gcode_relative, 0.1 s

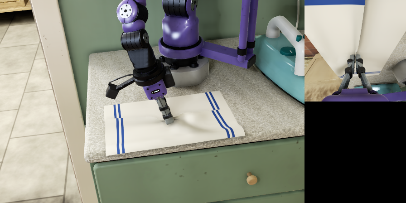R 200 101 846, -21 19 -96, -70 -71 1, 2. Camera 733 515 1356, -62 -54 -57, -62 78 -6

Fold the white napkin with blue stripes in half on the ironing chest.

G91 G1 X0.0 Y0.0 Z0.0 A0.0 B0.0 C0.0 S0.0
